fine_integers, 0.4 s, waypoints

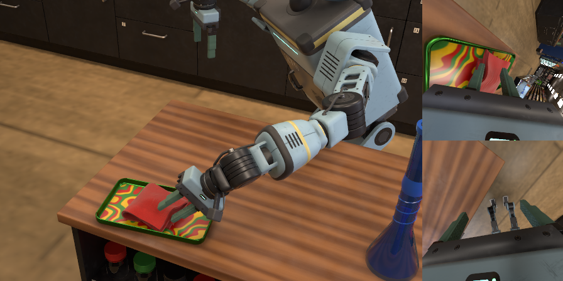R 459 20 205, 0 0 -100, 0 -100 0, 110. L 724 516 52, 67 -33 -66, 59 -31 75, 34. Camera 965 1403 891, -29 -76 -57, -94 35 1
45943,1991,20532,-31412,-4,-2,11000,72350,51591,5155,20190,12315,5677,3393

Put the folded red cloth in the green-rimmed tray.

45936,1986,20536,-31412,-3,-4,11000,72159,53908,5136,20096,13561,5862,3797
